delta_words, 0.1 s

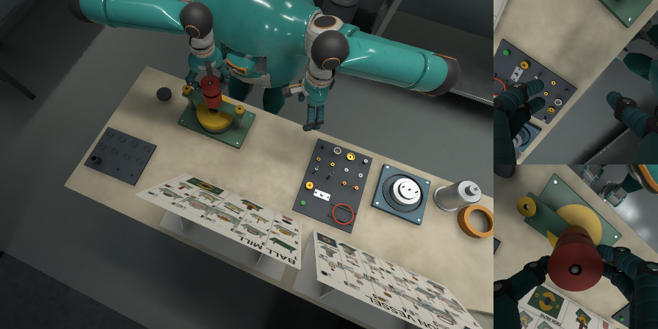R -107 704 507, 1 100 0, 95 -1 32, 49, tips 0 -34 145, 12 31 146, -12 32 147. L 164 675 400, 0 100 0, -19 0 98, 73, tips 0 46 145, 12 -45 146, -12 -45 146. Base. Camera 917, 0 94 34, 100 0 0

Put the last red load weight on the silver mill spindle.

R down 4 close 14t500525493i500481495m500479495 L right 0 open 1t500501500i500500500m500499500 B500500500
